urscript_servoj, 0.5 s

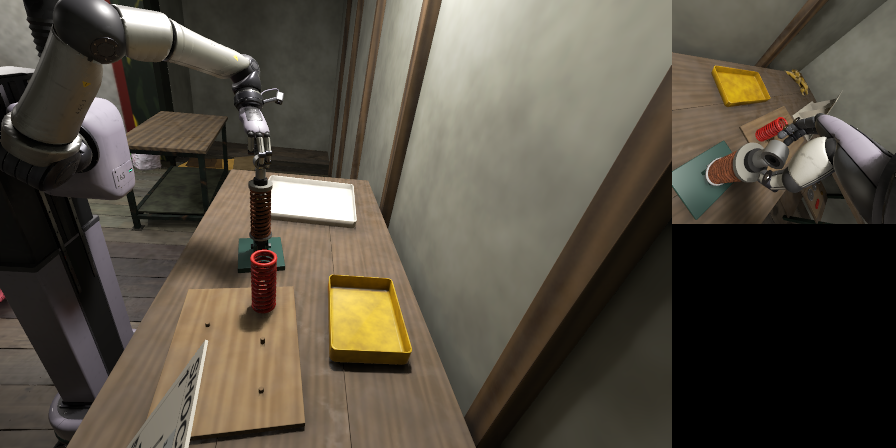R joints 147 10 53 94 -63 -96 126, 462 -42 279, 0 0 -100, 37 -93 0, 48, tips 13 9 104, 20 70 105, 5 70 105, -8 34 55. Torso joints 753. Base. Camera 572 -757 539, 10 86 -50, 99 -5 12
servoj([2.5622, 0.1724, 0.9206, 1.6352, -1.1051, -1.6789, 2.2042])
rq_move(103)
set_thumb([0.013, 0.009, 0.104])
set_index([0.020, 0.070, 0.105])
set_middle([0.005, 0.070, 0.105])
set_ring([-0.008, 0.034, 0.055])
set_torso([0.753])
set_base([0.000, 0.000, 0.0000])

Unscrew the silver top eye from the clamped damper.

servoj([2.5784, 0.2122, 0.9330, 1.6936, -1.1543, -1.6227, 2.1214])
rq_move(217)
set_thumb([0.013, 0.027, 0.104])
set_index([0.020, 0.049, 0.105])
set_middle([0.005, 0.049, 0.105])
set_base([0.000, 0.000, 0.0001])
